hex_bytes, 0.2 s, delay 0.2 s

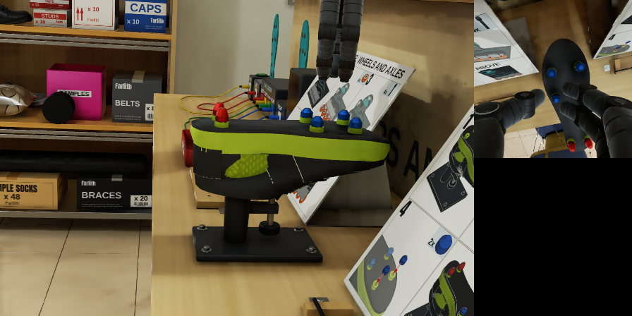R 147 88 883, 0 100 0, -15 0 -99, 21, tips 0 -22 177, 15 21 178, -15 20 178. Base. Camera 359, 2 26 97, 100 -7 0

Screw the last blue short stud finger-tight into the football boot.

76A80D7908008008006E98007298078008D78028008DE803800800800
